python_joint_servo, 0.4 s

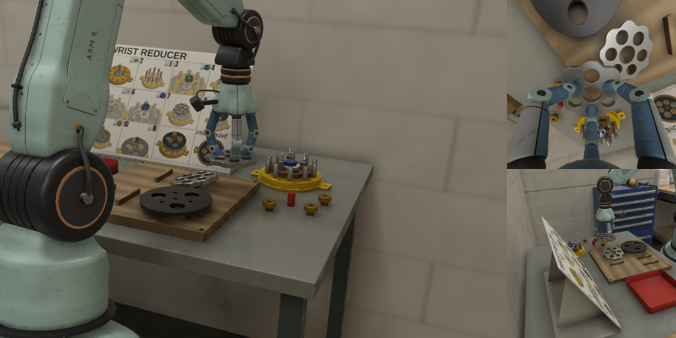R joints 34 5 108 8 57 -46, 344 -228 98, 1 -1 -100, 99 14 1, 34, tips 0 -25 146, 22 13 146, -21 13 146. Torso joints 154. Base. Camera -703 -244 409, 95 -3 -31, -1 -100 6
arm.servo_j([0.598, 0.085, 1.885, 0.132, 1.002, -0.803])
arm.gripper.move(0.034)
arm.move_thumb(0.000, -0.025, 0.146)
arm.move_index(0.022, 0.013, 0.146)
arm.move_middle(-0.021, 0.013, 0.146)
torso.move(0.154)
base.move(0.000, 0.000, 0.000)

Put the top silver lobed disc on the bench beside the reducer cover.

arm.servo_j([0.550, -0.110, 2.167, 0.133, 0.916, -0.794])
arm.gripper.move(0.019)
arm.move_thumb(0.000, -0.003, 0.135)
arm.move_index(-0.006, -0.004, 0.129)
arm.move_middle(0.007, -0.004, 0.129)
